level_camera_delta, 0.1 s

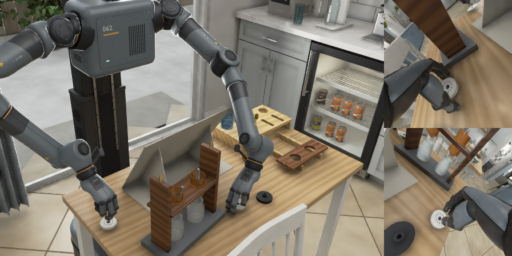R -247 879 936, 0 100 -1, 76 0 -64, 13, tips 16 32 124, 25 62 125, 6 61 125, -13 40 67. L 194 920 1045, 0 100 0, 56 0 83, 75, tips 16 -1 123, 28 -92 125, 6 -92 124, -13 -40 67. Base. Camera 937, 2 51 86, 100 -3 0

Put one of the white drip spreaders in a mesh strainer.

R500500500500500500502t501497500i500502500m500502500r500500500 L500500500500500500497t501497500i500502500m500503500r500500500 B500500500
